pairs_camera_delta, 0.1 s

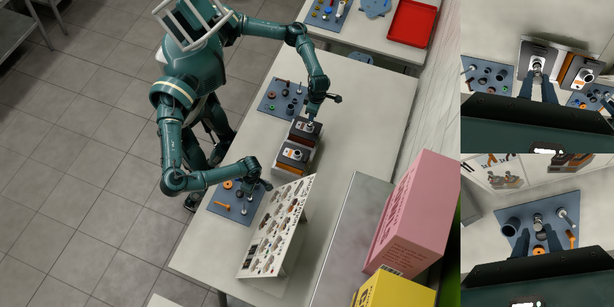R 83 154 1755, 2 51 86, -41 79 -46, 32. L 342 -156 1785, 2 52 86, -41 79 -46, 17. Base. Camera 1679, -2 -51 -86

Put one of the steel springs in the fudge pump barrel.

R: position x=+0 y=+2 z=+3 | L: position x=+1 y=+2 z=+5 rotation rx=+0.0 ry=+0.0 rz=-0.1 grip=-17
